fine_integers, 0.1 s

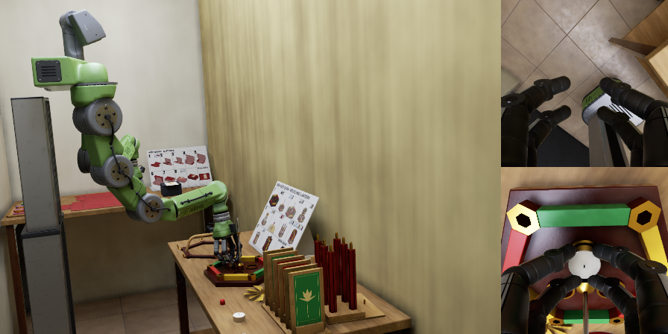R 502 -40 47, 10 -16 -98, 82 57 0, 17, tips 19 -16 146, 18 16 146, -18 11 146, -18 -11 146. L 223 592 200, -1 0 -100, 71 -71 0, 30, tips 18 23 147, 18 -23 147, -18 -23 147, -18 23 147. Base. Camera 54 -1760 642, 30 94 -14, 95 -31 -6
50247,-4028,4729,13848,26290,-1391,1650,1894,-1611,14586,1842,1639,14584,-1842,1077,14551,-1842,-1109,14559,22266,59191,20041,29019,11991,-102,2997,1842,2314,14688,1842,-2283,14659,-1842,-2283,14659,-1842,2282,14658,0,0,0

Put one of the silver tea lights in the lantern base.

50401,-4137,4261,13847,26283,-1372,145,1808,-821,14232,2042,342,14085,-1642,677,14451,-1642,-498,14293,22293,59219,20015,29022,11992,-95,3006,1842,2299,14711,1842,-2319,14630,-1842,-2319,14630,-1842,2321,14629,-3,12,1
